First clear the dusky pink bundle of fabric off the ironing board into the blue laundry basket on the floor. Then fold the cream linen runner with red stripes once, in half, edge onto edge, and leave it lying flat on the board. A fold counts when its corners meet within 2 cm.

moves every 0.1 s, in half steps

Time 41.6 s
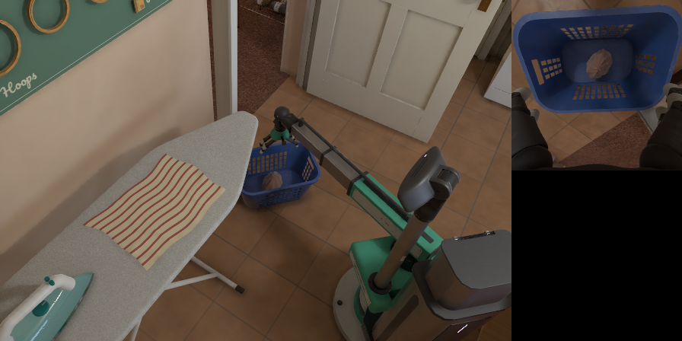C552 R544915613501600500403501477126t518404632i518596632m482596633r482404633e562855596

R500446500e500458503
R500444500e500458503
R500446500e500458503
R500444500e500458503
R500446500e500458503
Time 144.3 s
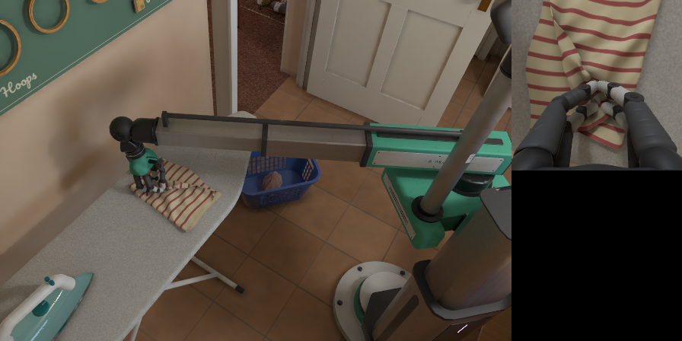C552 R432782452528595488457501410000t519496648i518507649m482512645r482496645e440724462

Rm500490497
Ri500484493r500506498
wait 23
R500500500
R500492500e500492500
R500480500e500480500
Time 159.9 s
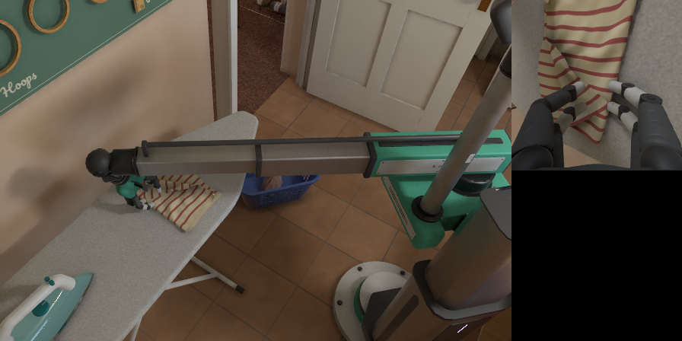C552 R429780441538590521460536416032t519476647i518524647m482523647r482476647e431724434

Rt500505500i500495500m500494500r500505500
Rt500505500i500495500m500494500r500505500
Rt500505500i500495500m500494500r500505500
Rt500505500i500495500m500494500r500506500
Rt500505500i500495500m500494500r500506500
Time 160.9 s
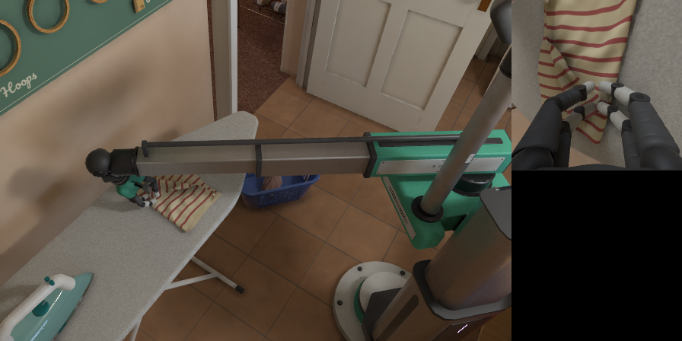C552 R429780441538590521460536416003t519492647i518510647m482506648r482491647e431724434

Rt500505500i500494500m500494499r500507499
Rt500505500i500494500r500508499
Rt500506499i500493499m500496498r500506498
Rt500503498i500495498m500493497
Rt500507497i500489495m500486494r500512495
Rt500509495i500486493m500482492r500515493
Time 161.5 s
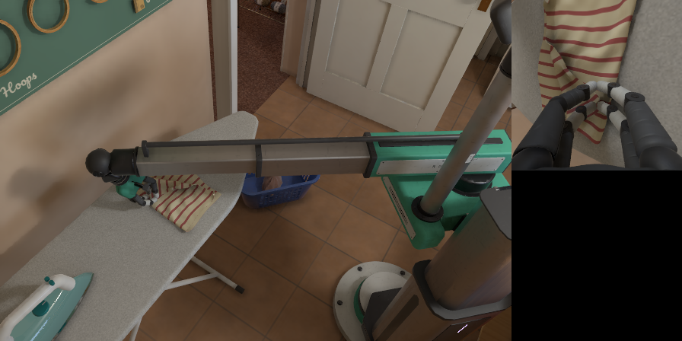C552 R429780441538590521460536416000t519495647i518507648m482506649r482492648e431724434

Rt500510496r500516493
hold
hold
R500500500
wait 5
Rm500485493
hold
hold
hold
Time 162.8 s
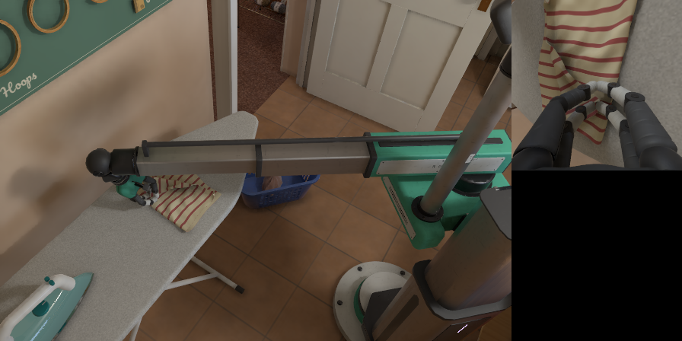C552 R429780441538590521460536416000t519495647i518506648m482505648r482492649e431724434

hold
hold
hold
hold
hold
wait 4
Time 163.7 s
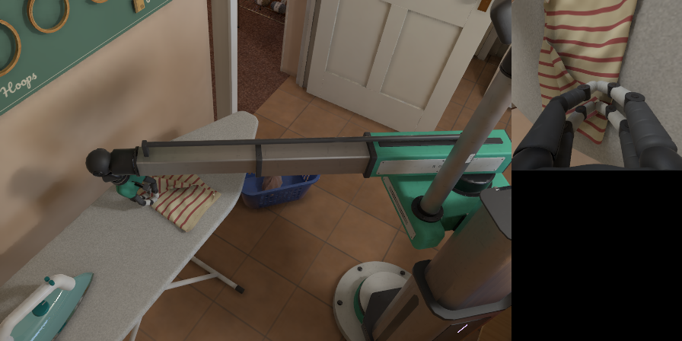C552 R429780441538590521460536416000t519495647i518506648m482505648r482491649e431724434

hold
hold
hold
hold
hold
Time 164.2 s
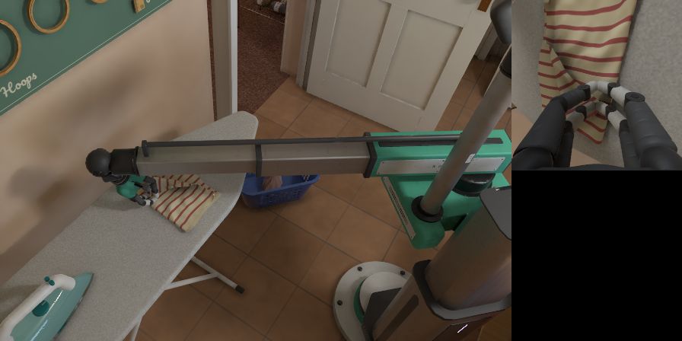C552 R429780441538590521460536416000t519495647i518506648m482505648r482491649e431724434

hold
hold
hold
hold
hold
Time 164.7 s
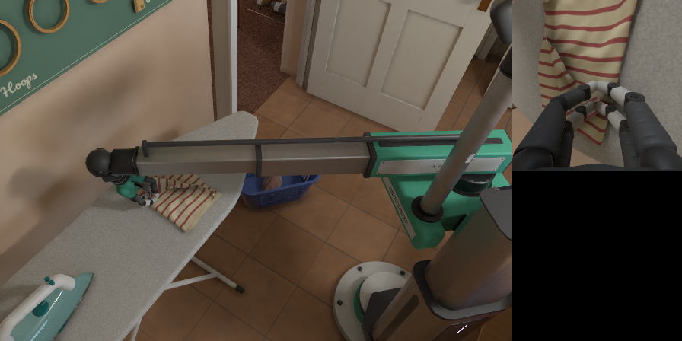C552 R429780441538590521460536416000t519495647i518506648m482504648r482491649e431724434

hold
hold
hold
hold
hold
hold
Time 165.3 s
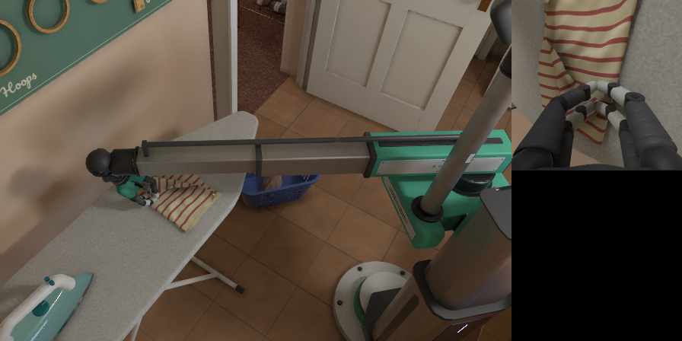C552 R429780441538590521460536416000t519495647i518506648m482505648r482491649e431724434

hold
hold
hold
hold
hold
hold
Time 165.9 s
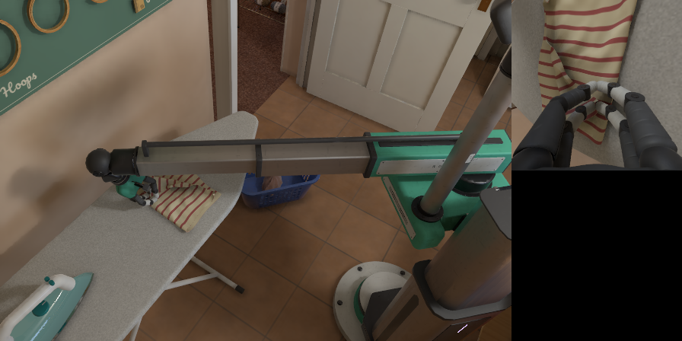C552 R429780441538590521460536416000t519495647i518506648m482505648r482491649e431724434

hold
hold
hold
hold
hold
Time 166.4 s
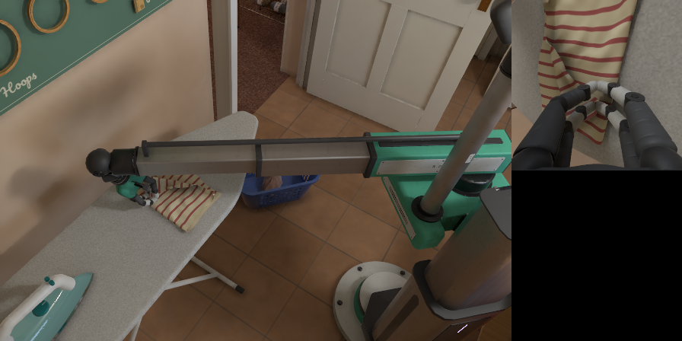C552 R429780441538590521460536416000t519495647i518506648m482505648r482491649e431724434

hold
hold
hold
hold
hold
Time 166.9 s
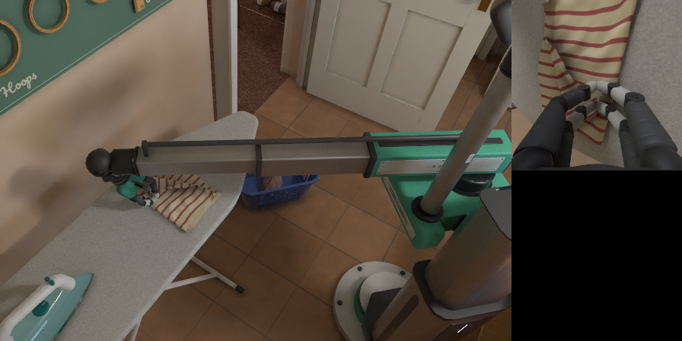C552 R429780441538590521460536416000t519495647i518506648m482505648r482491649e431724434

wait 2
R500498500
R500486500e502486499
R500470500e502470499
R500458500e500460497
R500458500e502458499
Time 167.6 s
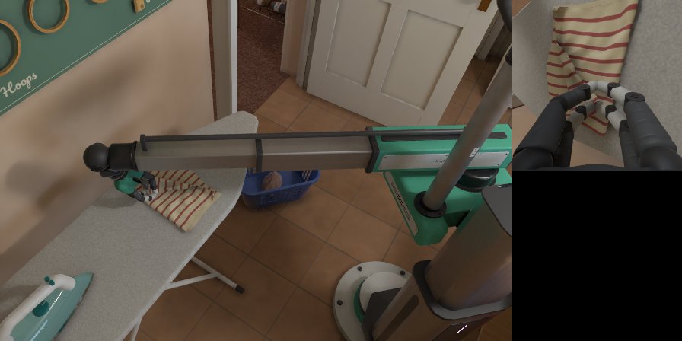C552 R429775441538590521460536416000t519495647i518506648m482504648r482491649e431718434

R500468500e502466499
R500484500
hold
hold
hold
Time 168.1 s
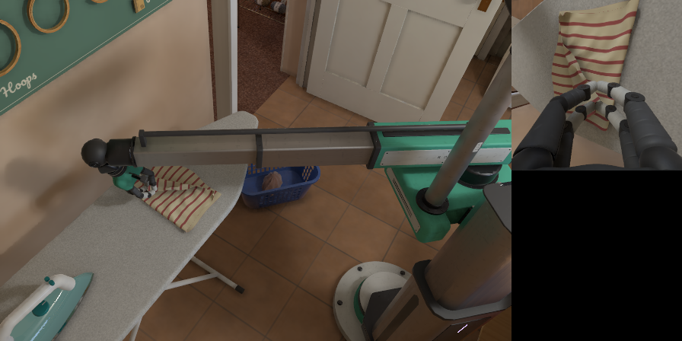C552 R429770441538590520460536416000t519495647i518506648m482504648r482491649e431714434

hold
hold
hold
hold
hold
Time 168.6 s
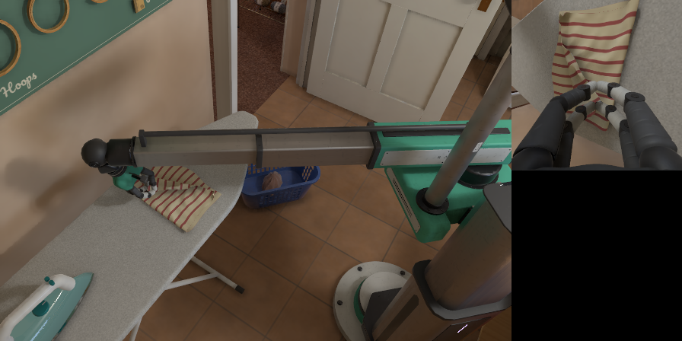C552 R429770441538590521460536416000t519495647i518506648m482505648r482491649e431714434

hold
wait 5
R502504506497496502500
R504506512492494506500
R503508518490494507500
R503510520489492508500
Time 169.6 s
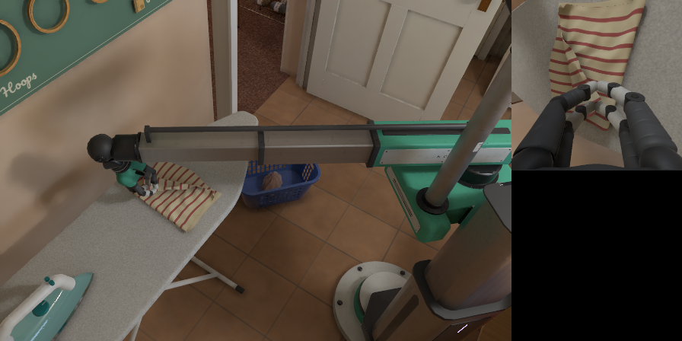C552 R430771444534593517462529412000t519496647i518506648m482504648r482491649e434714438

R503512520487490510500
R504510522487490510500
R503508525484490509500
R503508528483490510500
R504508529483490510500
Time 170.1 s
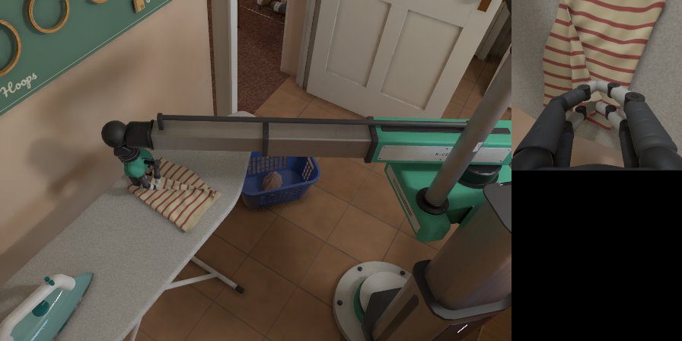C552 R431773450524597506470513406000t519496647i518506648m482505648r482491649e440714450

R507506530482488509500
R507504532480488510500
R505502531480488510500
R503500530480490510500
R503498530480490510500
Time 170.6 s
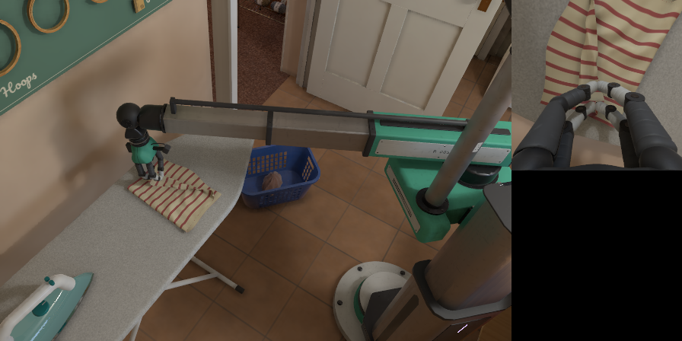C552 R432774459515598489480492402000t519496647i518506648m482505648r482491649e447714466

R503496530480488510500
R503494530479488508500
R503492530480490507500
R504490529479490505500
R503488528479490505500
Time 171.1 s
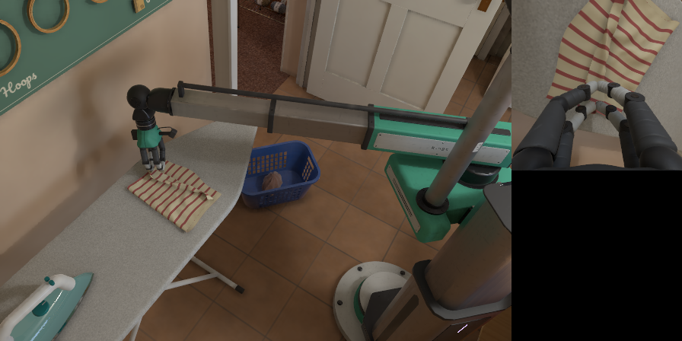C552 R433771467510595471491472404000t519496647i518506648m482505648r482492649e450714483

R501490529482492506500
R500490527484492505500
R502488526482492503500
R502488523484494502500
R503488520485494503500
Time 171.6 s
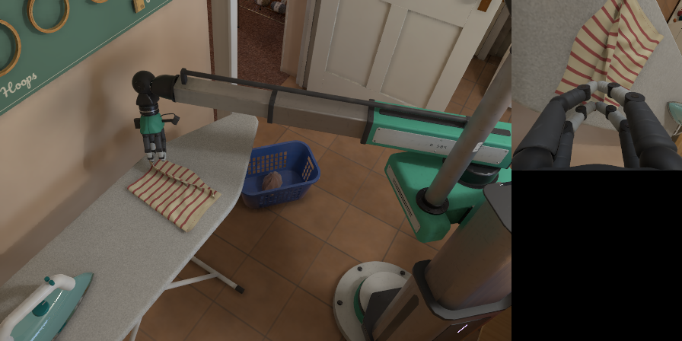C552 R434767474509590457499457410000t519496647i518506648m482505648r482492649e451714497

R502488516487494502500
R501490514488496501500
hold
hold
hold
R500500500
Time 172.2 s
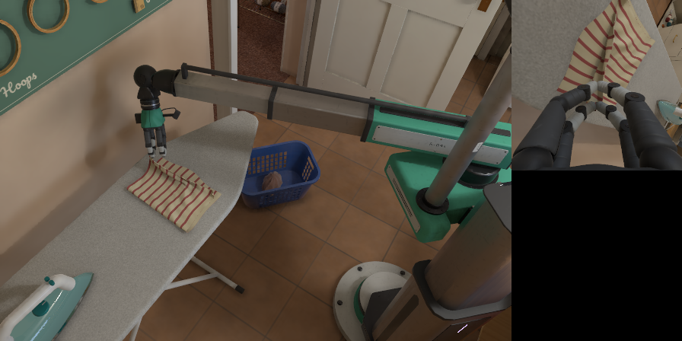C552 R434765476509587451502451413000t519496647i518506648m482505648r482492649e451714503

hold
hold
hold
hold
hold
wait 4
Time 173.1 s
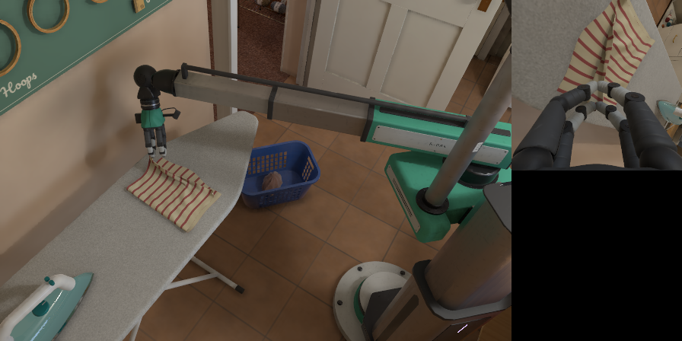C552 R434765476509587451502451413000t519496647i518506648m482505648r482492649e451714503

hold
hold
hold
hold
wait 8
R500504500
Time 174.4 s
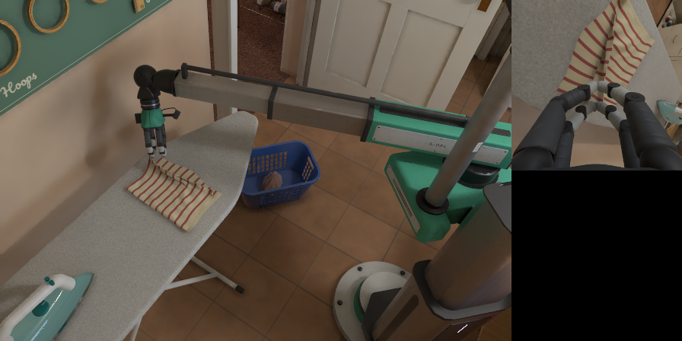C552 R434765476509587451502451413000t519496647i518506648m482505648r482492649e451714503

R500518500e500518500
R500532500e500532500
R500538500e500538500
R500532500e500532500
R500518500
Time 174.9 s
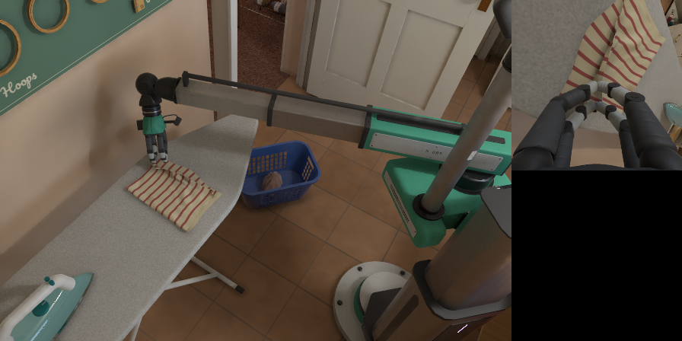C552 R434773476509587451502451413000t519496647i518506648m482505648r482492649e451722503

hold
hold
hold
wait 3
R501500504501498502500
R502502509503498500500
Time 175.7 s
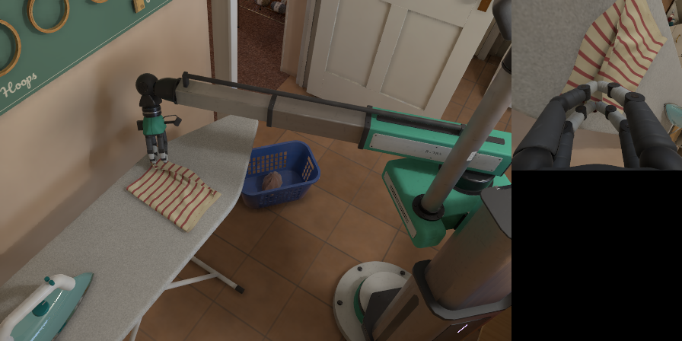C552 R434773476509587451502451413000t519496647i518506648m482505648r482492649e451722504

R504504512504498499500
R504504512506498501500
R503504515504498502500
R505504516506498501500
R505506516506498501500
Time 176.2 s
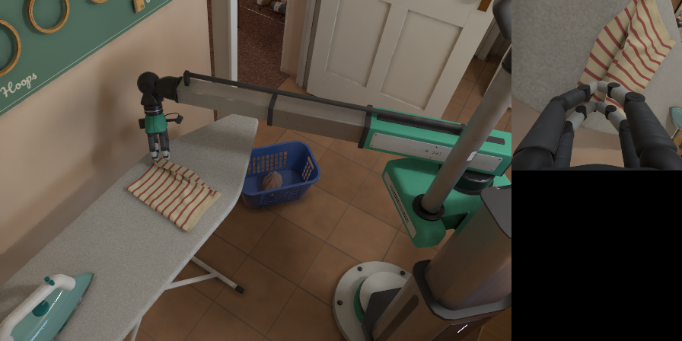C552 R435775481510589456504455411000t519496647i518506648m482505648r482492649e452722505

R505506514506498501500
R503506515506498501500
R503504515506498501500
R503504515504498502500
R505504514504498502500
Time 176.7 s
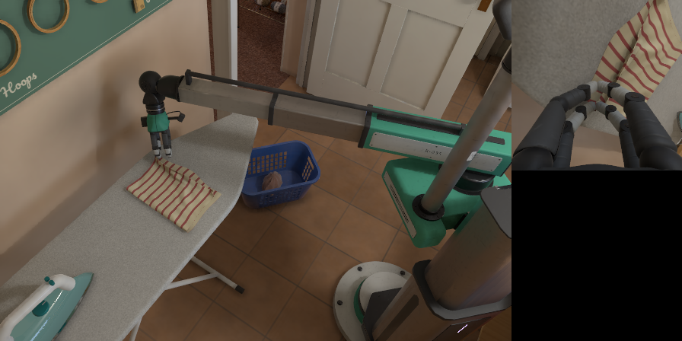C552 R437776485509591460507459409000t519496647i518506648m482505648r482492649e453722506

R504504512506498501500
R503504510
hold
hold
R500500500
hold
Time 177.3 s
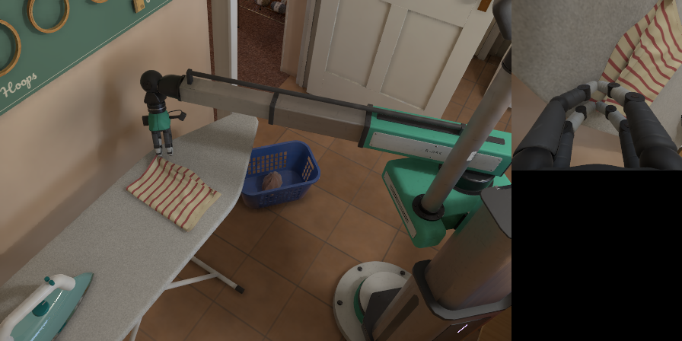C552 R437777487509592462508462408000t519496647i518506648m482505648r482492649e454722507

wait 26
R500502500
R500508500e500508500
R500518500e500518500
R500520500
hold
